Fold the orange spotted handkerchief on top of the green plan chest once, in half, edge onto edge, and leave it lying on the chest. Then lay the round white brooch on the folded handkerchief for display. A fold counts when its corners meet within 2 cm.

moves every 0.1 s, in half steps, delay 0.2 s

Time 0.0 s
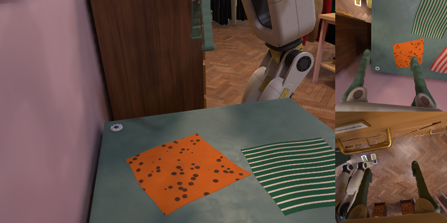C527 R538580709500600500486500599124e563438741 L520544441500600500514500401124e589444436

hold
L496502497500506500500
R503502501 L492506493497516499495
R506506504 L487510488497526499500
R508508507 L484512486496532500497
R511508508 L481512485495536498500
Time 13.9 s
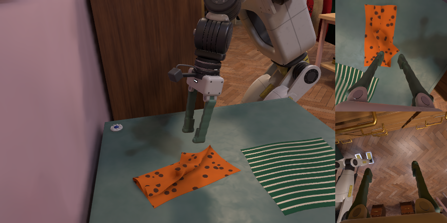C527 R550615717502600500486500599124e560465741 L510596408477597490460500592044e579469437

hold
hold
hold
L482518491497492499500
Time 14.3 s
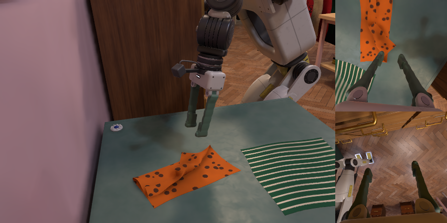C527 R550615717502600500486500599124e560465741 L511595412477597490460500592044e581467438

L463536480496484497500
L457544477496482497500
L461540480496484500500
L475532486496488500500
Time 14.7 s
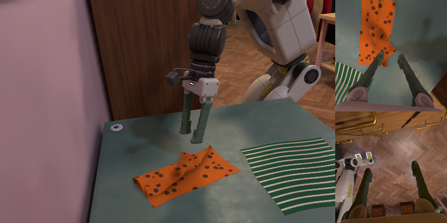C527 R550615718502600500486500599124e560465741 L506600409480597487453502588044e575470437

L490526494498494501500
L496522497
L499524498
L499524498
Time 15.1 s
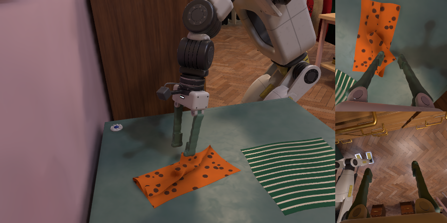C527 R550615717502600500486500599124e560465741 L502607406481597484447504585044e566477437

L500522500
L501512502
hold
hold
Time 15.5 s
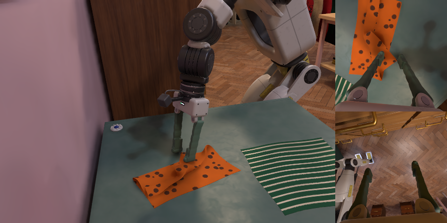C527 R550615718502600500486500599124e560465741 L501611406481597484447504585044e565480437

hold
L501510502502500499486
L501512502502500499471
hold
L501514502500500500490
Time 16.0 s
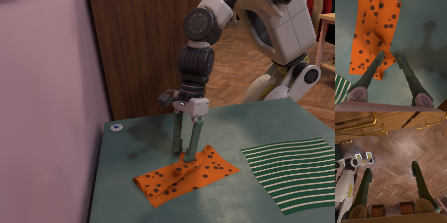C527 R550615718502600500486500599124e560465741 L501611406481597484447503585039e565480437

L501514502500500500490
L499514503503500501492
L501516502503500501491
L503516496502500499490
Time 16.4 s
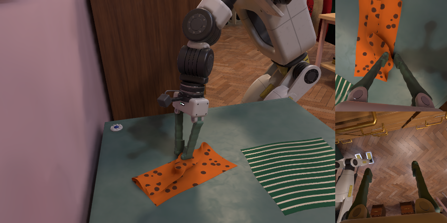C527 R550615718502600500486501599124e560465741 L501611407481597483447504584021e564480437

R498498496502500499500 L502514499503500501493
L503514501
L504514498502500499495
hold
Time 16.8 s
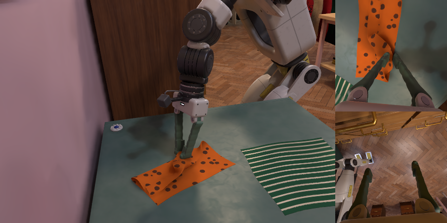C527 R550615718502600500486500599124e559465741 L501612406481597483446504584009e564480437

L501512502502500499495
hold
hold
hold
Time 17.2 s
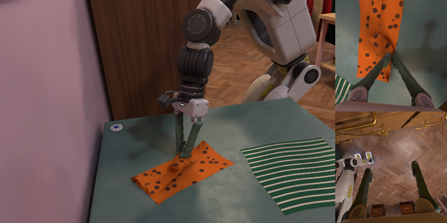C527 R550615718502600500486500599124e559465741 L501612406481597483446504584002e564480437

L511490499504492503500
L520468499504484504500
L524458495504478504500
L526464494503476501500
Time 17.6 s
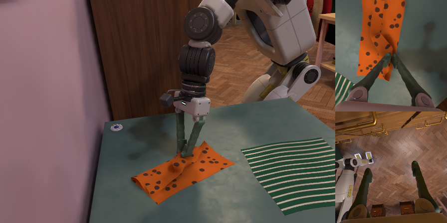C527 R550615717502600500486500599124e559465741 L503610406481597484443502582002e566480436

L523476493502476499500
L522486491501476497500
L521488489499476498500
L523490488500476500500
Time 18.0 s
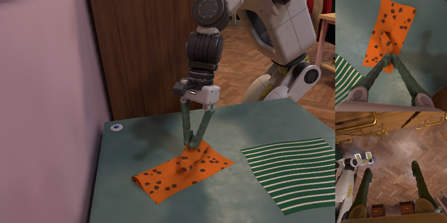C527 R550615717502600500486500599124e559465741 L508603405482597482429500570002e574475435

L526494489500474500500
L524498490500476500500
L523500488500476500500
L525504487500476500500
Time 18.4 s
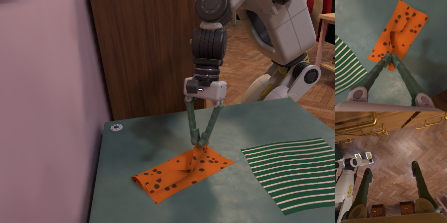C527 R550615717502600500486500599124e559465741 L513601403486597479417500556002e577474435

L526506489499476498500
L526506489499476498500
L524508490499478498500
L516506492499482498500
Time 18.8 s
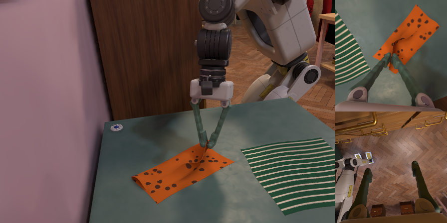C527 R550615717502600500486500599124e559465741 L519601400490597477408500540002e580475434

L509504495e493498504
hold
hold
L498500501501500502500
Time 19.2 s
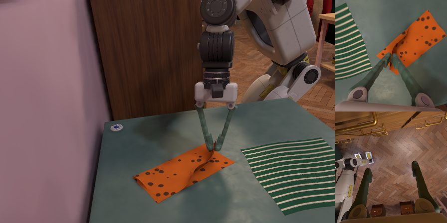C527 R550615717502600500486500599124e559465741 L522603399493597476405501530002e580476433

hold
hold
hold
hold
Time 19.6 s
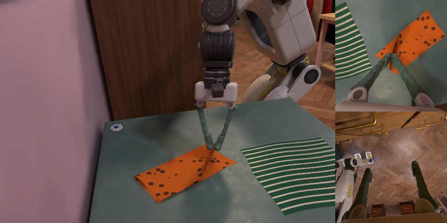C527 R550614717502600500486500599124e559465741 L522603399492597476405500530002e580475433

hold
hold
hold
hold
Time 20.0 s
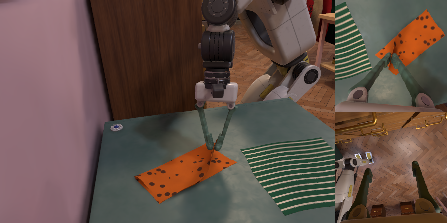C527 R550615718502600500486500599124e559465741 L522603399492597476405499530002e580476433

hold
hold
hold
hold
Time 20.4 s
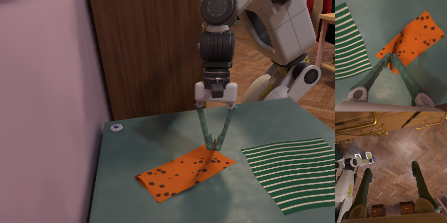C527 R550615717502600500486500599124e559465741 L522603399492597476405500530002e580475433

hold
hold
hold
hold
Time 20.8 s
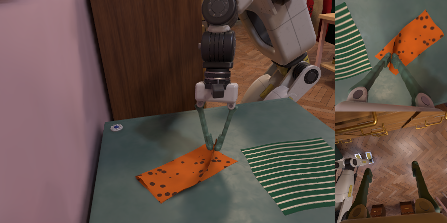C527 R550614717502600500486500599124e559465741 L522603399492597476405499530002e581476433

L499500498
hold
hold
hold
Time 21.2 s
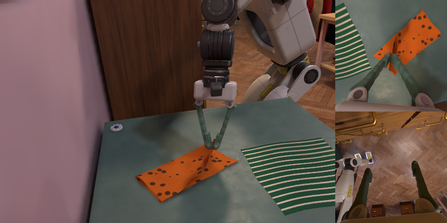C527 R550615718502600500486500599124e559465741 L522602399491597476405499531002e581475433

hold
hold
hold
hold
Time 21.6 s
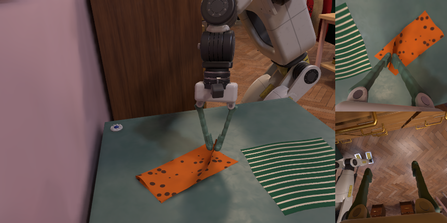C527 R550615717502600500486500599124e559465741 L522603399492597476405500530002e580475433

hold
hold
hold
hold
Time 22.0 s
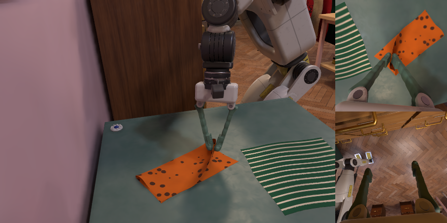C527 R550614717502600500486500599124e559465741 L522603399492597476405499530001e581476433

hold
hold
hold
hold
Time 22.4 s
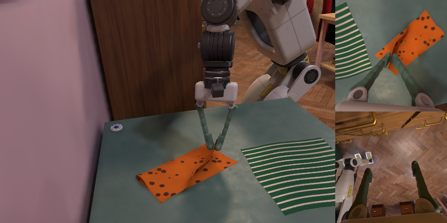C527 R550615718502600500486500599124e559465741 L522602399492597476405500530002e580475433

hold
hold
hold
L500502500501500497500
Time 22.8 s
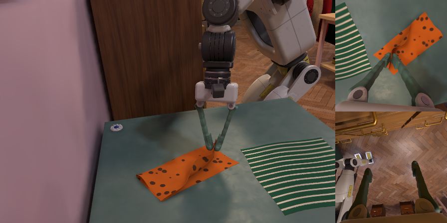C527 R550615717502600500486500599124e559465741 L522603399492597476405499530002e581476433

hold
hold
hold
hold
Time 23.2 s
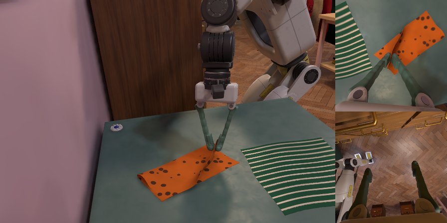C527 R550614717502600500486500599124e559465741 L522603399493597477405500530002e580476433

hold
hold
hold
R500500500
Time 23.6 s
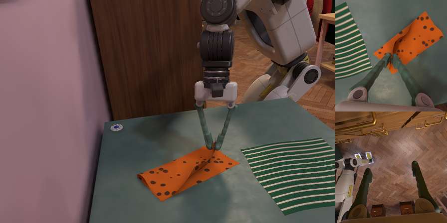C527 R550615718502600500486500599124e559465741 L522603399493597476405501530002e580475433

hold
hold
hold
L507516487
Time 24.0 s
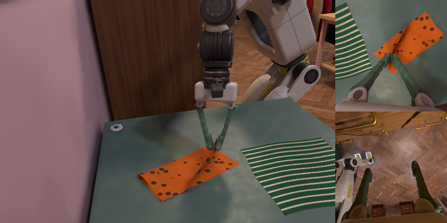C527 R550615718502600500486500599124e559465741 L522602399493597476405501530002e579475433

L514530475
L514532479
L510530488
L504518496
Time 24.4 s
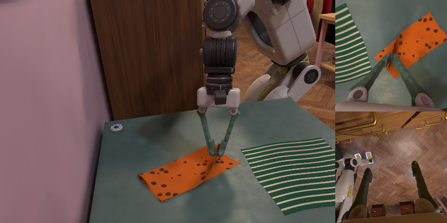C527 R550615717502600500486500599124e559465741 L524606396493597476405500530002e580478432

hold
hold
hold
hold
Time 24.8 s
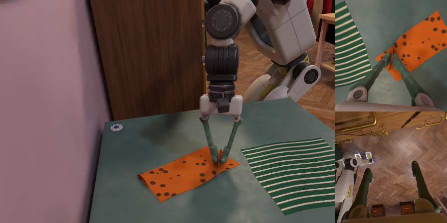C527 R550615717502600500486500599124e559465741 L524610395493597476405501530002e579480431

hold
hold
hold
hold
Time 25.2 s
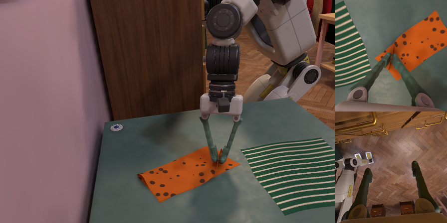C527 R550615717502600500486500599124e559465741 L525610395493597476405500530002e580480431

hold
hold
hold
hold
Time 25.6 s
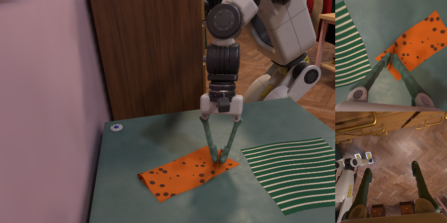C527 R550615717502600500486500599124e559465741 L525609395492597476405500530002e580480431

hold
hold
hold
hold
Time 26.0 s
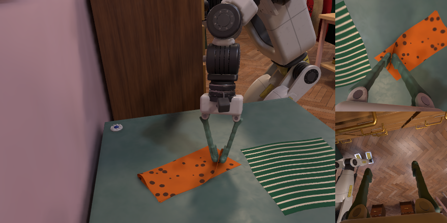C527 R550615717502600500486500599124e559465741 L525609395492597476405500530002e580480431

hold
hold
hold
hold
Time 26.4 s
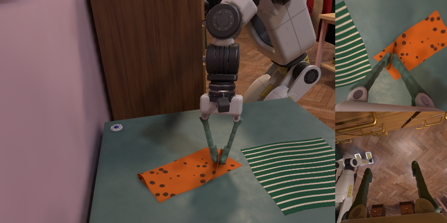C527 R550615717502600500486500599124e559465741 L524610395492597476405500530002e580480431

hold
hold
hold
hold
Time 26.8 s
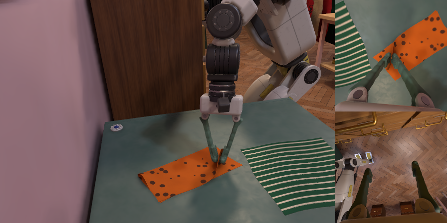C527 R550615717502600500486500599124e559465741 L525610395493597476405500530002e580480431

hold
hold
hold
hold
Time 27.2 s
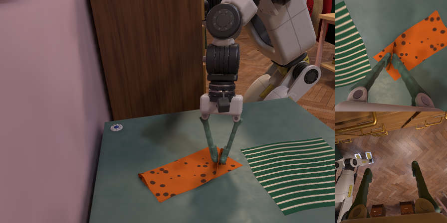C527 R550615717502600500486500599124e559465741 L525610395493597476405500530002e580480431

hold
hold
hold
hold
hold
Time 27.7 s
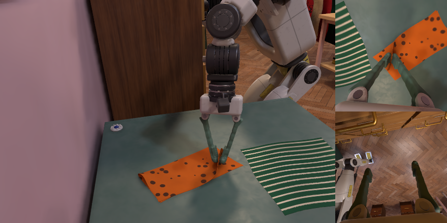C527 R550615717502600500486500599124e559465741 L525610395493597476405500530002e580480431

hold
hold
hold
hold
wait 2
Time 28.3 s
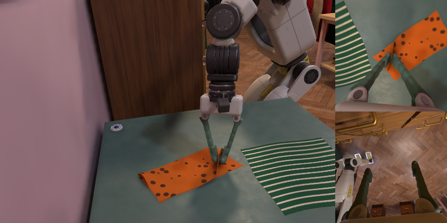C527 R550615717502600500486500599124e559465741 L525610395493597476405500530002e580480431

hold
hold
hold
hold
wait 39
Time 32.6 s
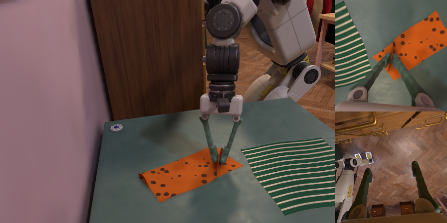C527 R550615717502600500486500599124e559465741 L525610395493597476405500530002e580480431

hold
hold
hold
hold
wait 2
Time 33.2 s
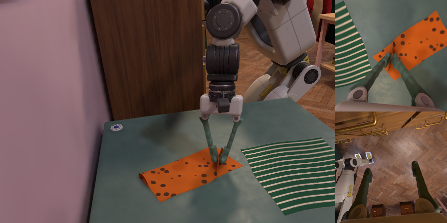C527 R550615717502600500486500599124e559465741 L525610395493597476405500530002e580480431

hold
hold
hold
hold
hold
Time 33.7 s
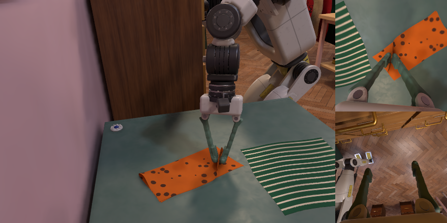C527 R550615717502600500486500599124e559465741 L525610395493597476405500530002e580480431

hold
hold
hold
hold
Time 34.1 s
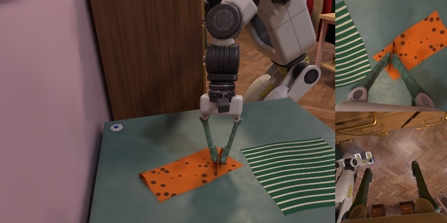C527 R550615717502600500486500599124e559465741 L525610395493597476405500530002e580480431

hold
hold
hold
hold
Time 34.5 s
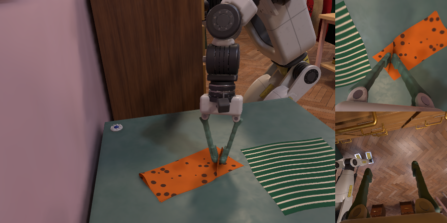C527 R550615717502600500486500599124e559465741 L525610395493597476405500530002e580480431

hold
hold
hold
hold
hold
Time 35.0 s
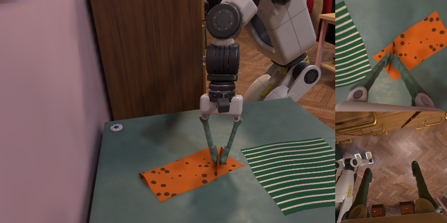C527 R550615717502600500486500599124e559465741 L525610395493597476405500530002e580480431

hold
hold
hold
hold
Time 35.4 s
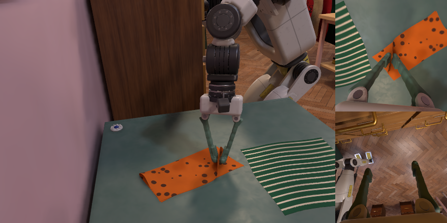C527 R550615717502600500486500599124e559465741 L525610395493597476405500530002e580480431

hold
hold
hold
hold
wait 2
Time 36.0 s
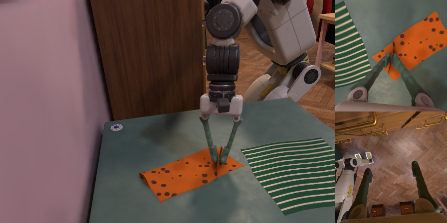C527 R550615717502600500486500599124e559465741 L525610395493597476405500530002e580480431

hold
hold
hold
hold
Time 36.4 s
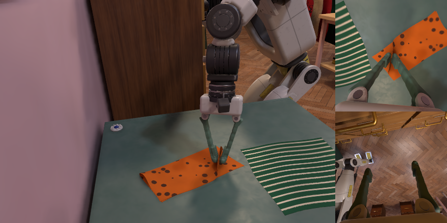C527 R550615717502600500486500599124e559465741 L525610395493597476405500530002e580480431

hold
hold
hold
hold
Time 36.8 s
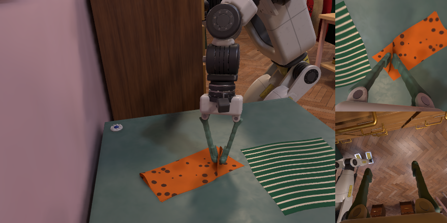C527 R550615717502600500486500599124e559465741 L525610395493597476405500530002e580480431

hold
hold
hold
hold
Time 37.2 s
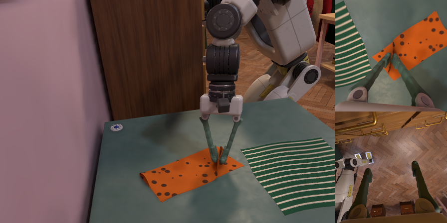C527 R550615717502600500486500599124e559465741 L525610395493597476405500530002e580480431

hold
hold
hold
hold
